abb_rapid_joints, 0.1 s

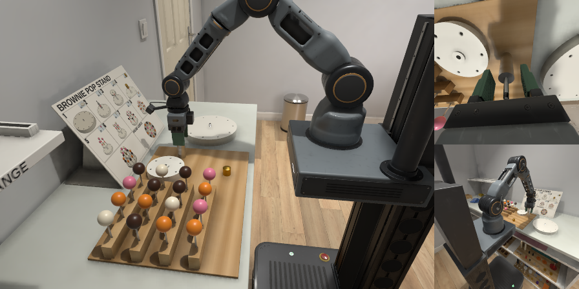R joints 5 43 98 0 39 -8, 539 -38 85, 1 0 -100, 6 -100 0, 50. Torso joints 593. Base. Camera 295 760 539, 13 -85 -50, -99 -14 -1
MoveAbsJ [4.6,42.8,98.1,0.4,38.7,-8.4], vmax, fine, tool0;
g_MoveTo 49.8;
Set_torso [592.7];
Set_base [0.0,0.0,0.0];

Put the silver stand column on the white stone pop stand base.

MoveAbsJ [4.6,43.4,98.1,0.4,38.0,-8.4], vmax, fine, tool0;
Set_base [0.2,0.0,0.0];
